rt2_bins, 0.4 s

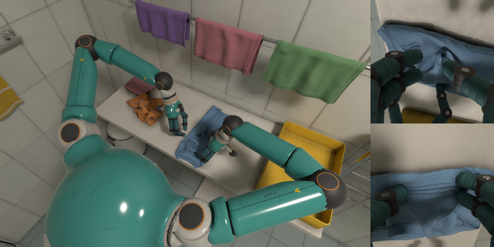R 388 -96 882, -7 31 -95, -100 0 7, 51, tips 0 -35 146, 12 34 147, -12 33 147. L 388 35 933, -8 -40 -91, 98 16 -15, 20, tips 0 19 145, 12 -18 146, -12 -18 147. Base. Camera -22 -296 1667, 48 37 -79, 59 -81 -2

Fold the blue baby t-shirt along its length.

0 132 128 147 129 134 85 189 128 133 127 128 124 128 128 124 127 138 123 133 133 93 83 211 128 129 128 128 127 128 128 127 128 128 128 128
